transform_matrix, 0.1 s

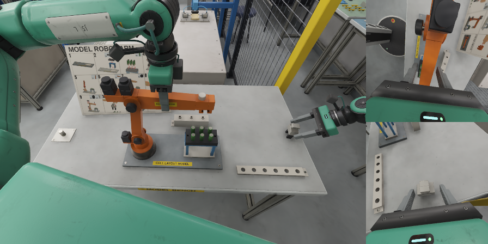R 657 -303 49, -6 70 -71, 100 9 0, 68. L 437 164 293, 0 0 -100, 97 26 0, 50. Base. Head 17 52. Camera 128 21 623, 59 18 -79, 29 -96 0
right matrix: -0.069 0.996 -0.063 0.657 0.707 0.093 0.701 -0.303 0.704 0.004 -0.710 0.049; gripper: 0.068
left matrix: -0.257 0.966 0.003 0.437 0.966 0.257 0.004 0.164 0.004 0.004 -1.000 0.293; gripper: 0.050
base: 0.000 0.000 0.000
head: 0.296 0.906

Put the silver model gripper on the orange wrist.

right matrix: -0.069 0.996 -0.062 0.656 0.707 0.093 0.701 -0.297 0.703 0.004 -0.711 0.044
left matrix: -0.257 0.966 0.004 0.437 0.966 0.257 0.004 0.165 0.003 0.005 -1.000 0.287
head: 0.294 0.906
